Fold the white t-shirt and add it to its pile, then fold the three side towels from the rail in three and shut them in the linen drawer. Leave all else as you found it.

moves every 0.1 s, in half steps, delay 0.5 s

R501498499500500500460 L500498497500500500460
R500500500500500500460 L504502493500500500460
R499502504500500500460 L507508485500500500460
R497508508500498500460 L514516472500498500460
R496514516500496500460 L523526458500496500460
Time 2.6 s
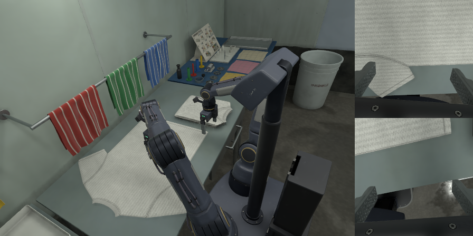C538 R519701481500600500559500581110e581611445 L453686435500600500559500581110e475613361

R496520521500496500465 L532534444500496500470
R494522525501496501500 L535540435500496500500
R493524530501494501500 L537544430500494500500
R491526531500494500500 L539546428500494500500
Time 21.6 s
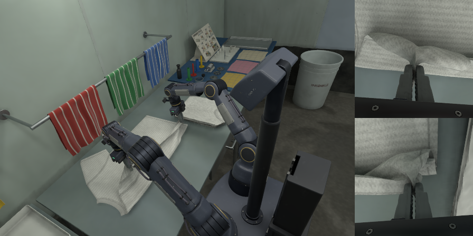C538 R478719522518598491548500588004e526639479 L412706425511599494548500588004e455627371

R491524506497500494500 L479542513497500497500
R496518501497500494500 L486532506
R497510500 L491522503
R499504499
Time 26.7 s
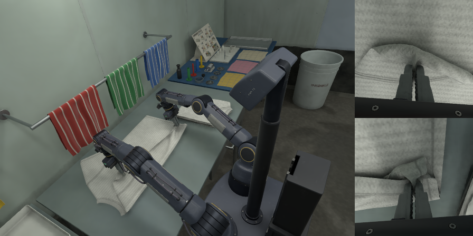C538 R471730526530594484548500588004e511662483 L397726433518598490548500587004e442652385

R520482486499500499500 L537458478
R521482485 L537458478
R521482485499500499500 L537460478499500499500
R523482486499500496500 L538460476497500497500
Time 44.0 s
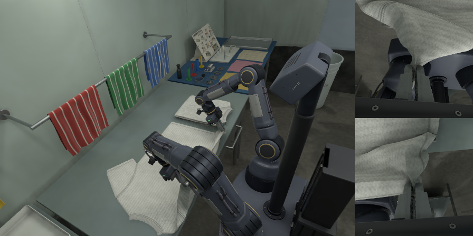C538 R539715488546585475548500588004e566619470 L485692384546585475548500588004e499611340

R527500479500502500500 L517500483 B513495505
R524500479500502500500 L517498483499502499500 B512495505
R521498482500502500500 L517498483 B511496504
R520498483 L516498485500502500500 B511496504
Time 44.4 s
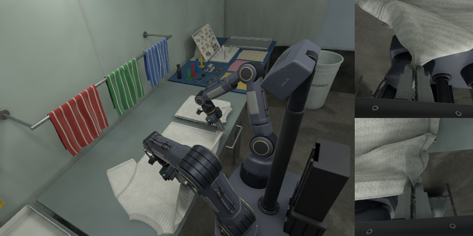C538 R539714488546585475548500588004e566616472 L485692384546585475548500588004e498611340

R519498485500502500500 L513500487 B510496503
R517498486 L511500489 B508497503
R516498487 L511498489500502500500 B507497503
R513498487 L510498490 B506498503
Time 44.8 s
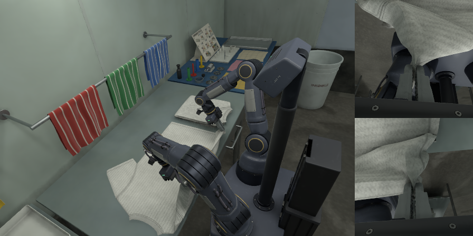C538 R539715488546585475548500588004e565614475 L485693384547585475548500588004e497610340

R510500490 L509500492 B506498502
R510500493 L506500494 B505498501
R507498496500502500500
R506498497 L504498496 B502499501
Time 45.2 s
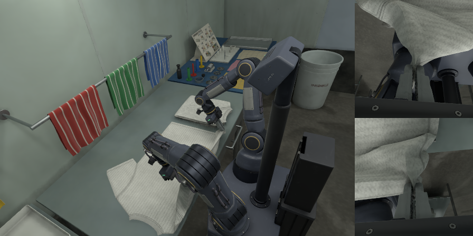C538 R539714489546585475548500588004e565613477 L484693384547585475548500588004e497610340

hold
hold
hold
hold
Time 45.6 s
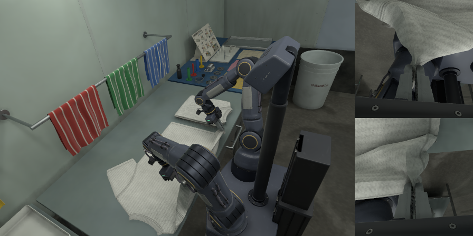C538 R539714488546585475548500588004e565613478 L484693384547585475548500588004e497610340

hold
hold
hold
hold
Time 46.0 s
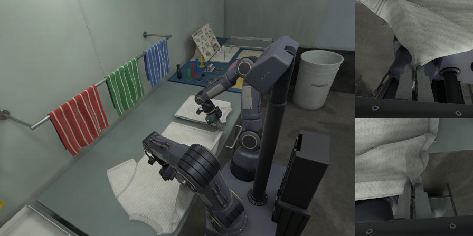C538 R539714489546585475548500588004e565613478 L484692384547585475548500588004e497610340

hold
hold
hold
hold
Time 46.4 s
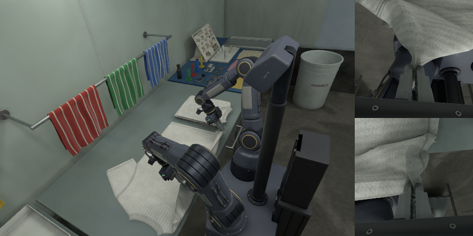C538 R539714489546585475548500588004e565613478 L484692384547585475548500588004e497610340

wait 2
R500502500499500499500 L497502500499500499500
R496504501499500496500 L493506504497500497500
R491506503497500494500 L483510508497500494500
R489508506494500491500 L474514514496500493500
R487510507494500489500 L466518517494500489500
R484512510493500487500 L463522519493502487500
R484512510493498487500 L463524519493502487500
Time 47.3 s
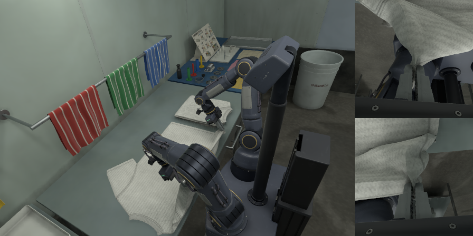C538 R539715489547585474548500588004e564613478 L484693384547584474548500588004e496610341

R486514508493500487500 L464526518492500489500
R487512507493500487500 L466528517493500490500
R486512506494500489500 L466530517494500489500
R486512506493500490500 L469532517494500489500
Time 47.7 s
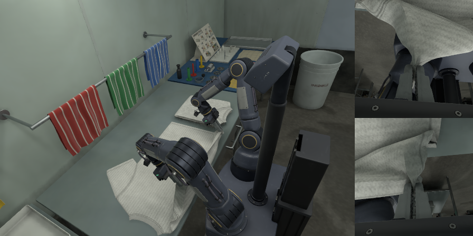C538 R536717490553580471548500587004e557615482 L478696388553580471548500588004e490611348

R486514506493500490500 L469536517494500489500
R487512507496500490500 L472534517494500491500
R489512506496500490500 L469534517494500491500
R489510506494500489500 L470536518494500491500
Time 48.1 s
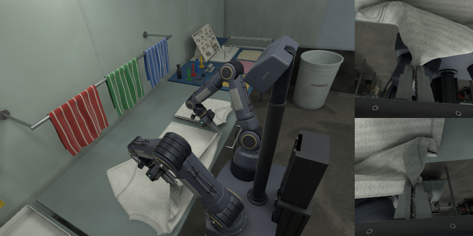C538 R532719492560573467548500588004e547620486 L470702392559573467549500587004e479615360

R487512507493500490500 L469538519494500489500
R487512507493500490500 L472538520494500489500
R487514504494500489500 L474540517494500489500
R489514506494498489500 L476540512493500490500
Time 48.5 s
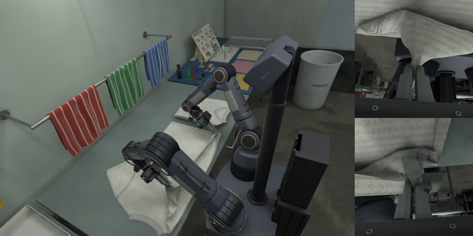C538 R529722494565567464548500588004e539625490 L463709395565567464548500588004e470623369

R489512506494498489500 L477538511493500490500
R490510507494500489500 L477536511494500491500
R491510506494500491500 L482530510497500491500
R494506503497500494500 L489522506497500494500
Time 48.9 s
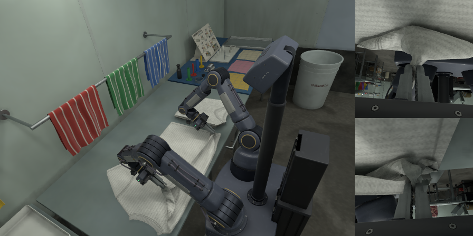C538 R526725495570560461548500587004e532630493 L457717400570560461548500588004e461633378

R496504501499500496500 L493514501497500497500
L497506500499500499500
hold
hold
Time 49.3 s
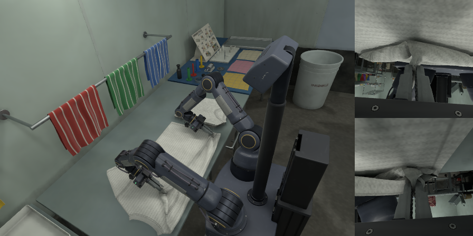C538 R524728497575552459548500588004e526637495 L452725402574553459548500588004e454644384

hold
hold
hold
hold
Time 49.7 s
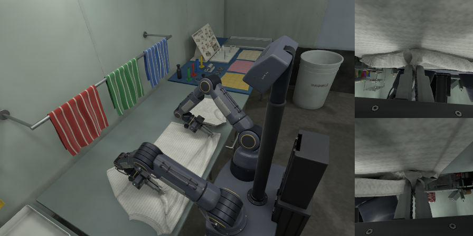C538 R523729497576550458548500588004e523640496 L450728403576550458548500588004e452649387

R500498500 L499500499
R497498503 L496500501
R494500506 L493502504
R493500507 L491502506
R491502506 L490504504499502499500
R491502506 L490502504
R493500504 L491502503
L496500501
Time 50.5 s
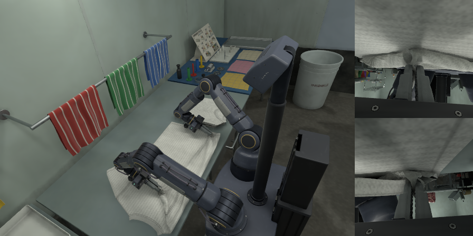C538 R522729498576550458548500588004e523640496 L450728403576550458548500588004e451650387

R500500500
L500500500
hold
hold
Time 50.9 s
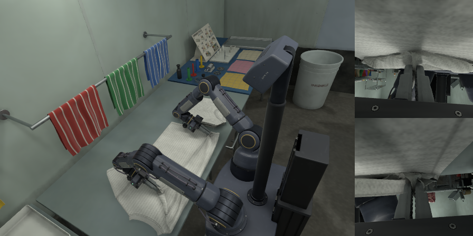C538 R520729499576550458548500588004e522642497 L447729405576549457549500587004e450652388

R501498499
hold
R501498499499500501540 L501498499501500501540
hold
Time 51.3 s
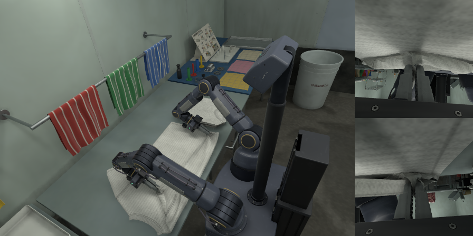C538 R520729500576550458548500588004e521643497 L447729405576549457549500587004e450653389

L501498499500500500500
hold
hold
hold
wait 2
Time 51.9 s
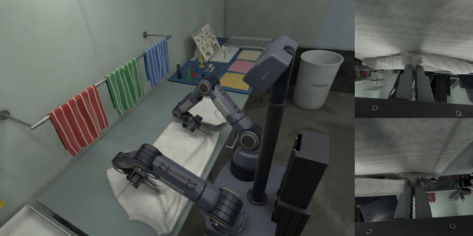C538 R520729500576550458548501588004e522642497 L446729405576550458549500587004e450653389

hold
hold
hold
hold
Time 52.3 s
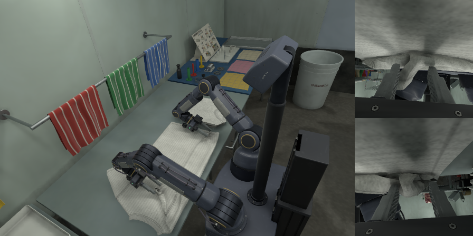C538 R520729500576550458548501588044e522642497 L446729405576550458549500587044e450653389

R497498500503500503500 L497498500503500503500
R491496503504500504500 L491496503503500506500
R482494507507500510500 L484494507507500510500
R474492511508500514500 L477494511508500514500
R469490514511500517500 L470490515510498518500
R464490518513500521500 L464488518513498521500
R462486521514500523500 L463486519514500523500
R459484524514500526500 L463482522514500526500
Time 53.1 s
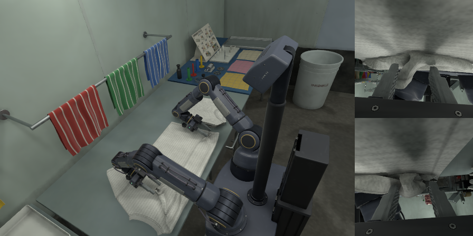C538 R519729500575552459548500588044e522642497 L446728406575551458549500587044e450653388

R456482524514500526500 L464480524514500526500
R457482525514500526500 L463478522515500527500
R457482525515500527500 L463480522515500527500
R457482525515500527500 L462480524515500527500
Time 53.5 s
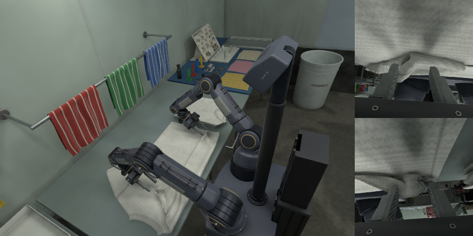C538 R513728503568563463548500588044e524639495 L439727409568563463548500588044e452650388

R456480524515500527500 L460480522515500527500
R459480524515500527500 L460478522515500527500
R459480524515500527500 L460478522515500527500
R456480524515500527500 L462476524515500527500
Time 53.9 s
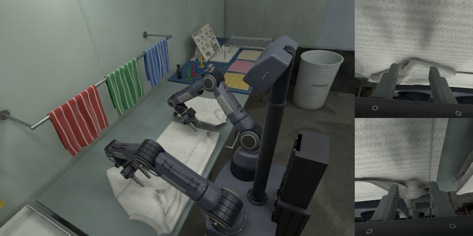C538 R503724508556577470548500588044e527634493 L432723414555577470548500588044e454645386

R456478524515500527500 L463478522515500527500
R457478525515500527500 L462476524515500527500
R460478525515500527500 L463476522514500526500
R459478524514500526500 L460474522514500526500
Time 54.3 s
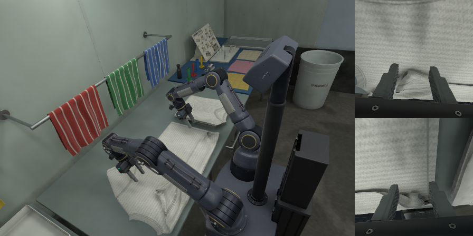C538 R494721514540589479548500588044e531630491 L423719419539589479548500588044e457640384

R460478522512500524500 L463476519514500526500
R467482518511500520500 L470480515513500521500
R477486514510500516500 L479484513508500514500
R484490510507500510500 L486488508506500511500
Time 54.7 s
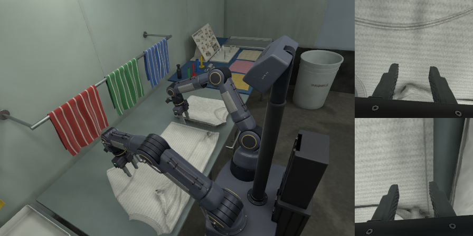C538 R485716519521597489549499587044e535627490 L415715424521597489548500588044e460635382

R493494504503500506500 L493496504
hold
hold
hold
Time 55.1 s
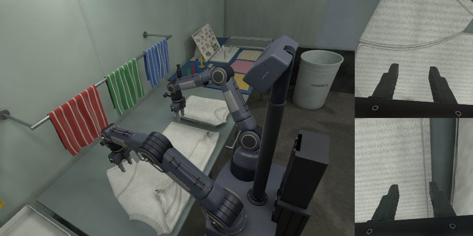C538 R477713524505600497549500587044e537625489 L407710428505600498548500587044e463632381

R509500492500502500476 L511500494500500500540
R516500485500504500500 L523500489500500500540
R529500475500510500500 L538500479500500500540
R540500466500514500500 L550502471500498500540
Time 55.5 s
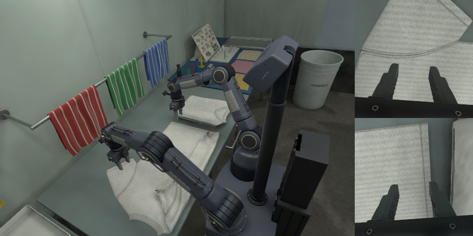C538 R475711526500600500549500587044e538624488 L405709430500600500548500588044e463631380

R550502457500518500500 L564502462500498500540
R556502451500520500500 L573502457500500500531
R560502447500522500500 L577500453
R560502447500522500500 L575498454
R564502448500524500500 L577500455
